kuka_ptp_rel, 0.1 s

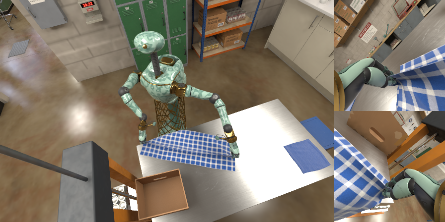R joints 112 -9 47 88 61 45 -72, 455 64 47, 10 2 -99, 97 21 10, 0, tips 14 34 105, 19 42 105, 4 40 107. L joints 105 104 57 65 -109 -21 28, 285 659 44, 18 20 -96, -64 -72 -27, 0, tips 13 -35 105, 19 -44 106, 3 -38 105. Torso joints 740. Camera 722 527 1122, -44 -34 -83, -46 88 -11

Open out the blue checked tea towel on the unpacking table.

R: PTP_REL {A1 -2.01, A2 -0.95, A3 -0.71, A4 -4.02, A5 1.00, A6 -1.31, A7 -2.24}
L: PTP_REL {A1 -0.80, A2 -4.45, A3 -5.48, A4 -4.27, A5 8.15, A6 3.73, A7 -2.19}
